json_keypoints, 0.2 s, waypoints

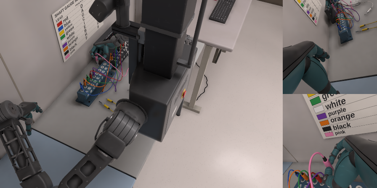R 449 -205 184, -2 80 -60, 100 2 -1, 2, tips 20 34 107, 21 57 108, 6 45 63, -10 44 55. L 445 286 226, 0 0 -100, -34 94 0, 96, tips 15 12 123, 21 -106 124, 4 -106 125, -13 -107 122. Base. Camera -211 666 1148, 26 -60 -76, -90 -43 3
{"right": {"points": [451.5, -300.7, 256.1, 438.4, -205.1, 184.0, 460.1, -204.7, 183.8], "thumb": [19.5, 34.1, 107.0], "index": [20.7, 56.7, 108.3], "middle": [6.2, 44.7, 62.7], "ring": [-9.9, 43.7, 55.4]}, "left": {"points": [445.4, 285.9, 346.1, 425.5, 340.8, 226.3, 465.5, 231.9, 225.9], "thumb": [15.1, 12.0, 123.1], "index": [21.1, -105.7, 124.2], "middle": [4.0, -106.2, 125.3], "ring": [-12.5, -106.9, 121.5]}, "base": [0.0, 0.0, 0.000]}

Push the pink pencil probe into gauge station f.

{"right": {"points": [452.1, -292.4, 224.8, 440.5, -196.5, 153.0, 460.5, -196.3, 152.8], "thumb": [21.8, 49.0, 99.1], "index": [21.0, 42.6, 98.8], "middle": [6.3, 44.8, 62.6]}, "left": {"points": [444.2, 286.5, 345.5, 424.2, 341.3, 225.6, 464.2, 232.4, 225.3]}, "base": [-0.3, 0.0, 0.000]}
